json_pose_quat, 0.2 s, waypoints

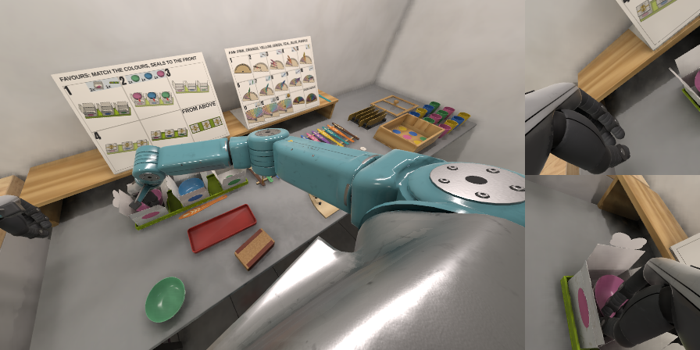R 593 14 867, -6 -2 -100, 87 49 -6, 0, tips 17 38 123, 19 51 124, 2 49 124. L 583 213 982, 0 0 -100, -100 0 0, 8, tips 15 -35 124, 21 -59 125, 4 -59 125. Base. Head -41 48. Camera 128 -51 1358, 50 -44 -75, -66 -76 0
{"right": {"position": [0.593, 0.014, 0.867], "rotation": [0.020, -0.506, -0.862, 0.025], "gripper": 0.000, "thumb": [0.017, 0.038, 0.123], "index": [0.019, 0.051, 0.124], "middle": [0.002, 0.049, 0.124]}, "left": {"position": [0.583, 0.213, 0.982], "rotation": [0.001, 0.707, -0.707, 0.000], "gripper": 0.008, "thumb": [0.015, -0.035, 0.124], "index": [0.021, -0.059, 0.125], "middle": [0.004, -0.059, 0.125]}, "base": [0.000, 0.000, 0.000], "head": [-0.715, 0.844]}

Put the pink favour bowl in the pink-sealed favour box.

{"right": {"position": [0.593, 0.013, 0.854], "rotation": [0.029, -0.506, -0.861, 0.041], "thumb": [0.018, 0.061, 0.114], "index": [0.020, 0.036, 0.117], "middle": [0.005, 0.041, 0.119]}, "left": {"position": [0.584, 0.212, 0.982]}, "head": [-0.713, 0.844]}
